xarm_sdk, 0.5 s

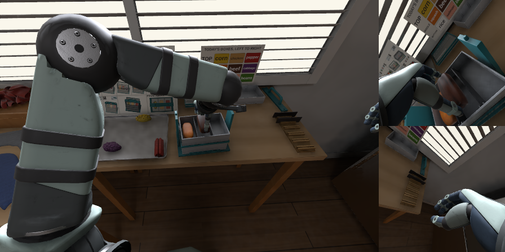R 544 -301 236, 0 0 -100, 99 -10 0, 12, tips 13 27 105, 20 52 105, 6 52 105, -8 34 55. L 532 126 121, -3 4 -100, -88 -48 0, 53, tips 12 7 104, 13 -81 106, 5 -38 53, -8 -37 47. Base. Head 21 46. Camera 130 27 514, 65 25 -72, 35 -94 0
right.set_servo_cartesian([543.7, -301.3, 236.2, 179.7, -0.1, 84.2])
right.set_gripper_position(130)
right.move_thumb(12.8, 26.9, 104.8)
right.move_index(20.4, 51.7, 105.5)
right.move_middle(5.5, 51.9, 105.3)
right.move_ring(-8.2, 33.6, 55.5)
left.set_servo_cartesian([531.6, 126.1, 121.1, 179.8, 3.0, -61.2])
left.set_gripper_position(562)
left.move_thumb(12.3, 6.6, 104.3)
left.move_index(13.4, -81.0, 106.3)
left.move_middle(5.2, -37.7, 52.7)
left.move_ring(-8.4, -36.6, 46.6)
base.move(0.0, 0.0, 0.0)
head.move(20.7, 45.8)

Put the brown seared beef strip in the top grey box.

right.set_servo_cartesian([543.8, -301.2, 236.1, 179.7, -0.1, 84.2])
right.set_gripper_position(126)
right.move_thumb(13.0, 26.9, 104.8)
right.move_index(20.4, 51.8, 105.5)
right.move_middle(5.5, 51.2, 105.3)
right.move_ring(-8.2, 33.6, 55.6)
left.set_servo_cartesian([531.0, 126.6, 102.9, 179.7, 3.0, -61.2])
left.set_gripper_position(401)
left.move_thumb(12.5, -7.6, 106.5)
left.move_index(12.8, -70.5, 108.1)
left.move_ring(-8.4, -36.2, 46.9)
base.move(0.0, 0.2, 0.0)
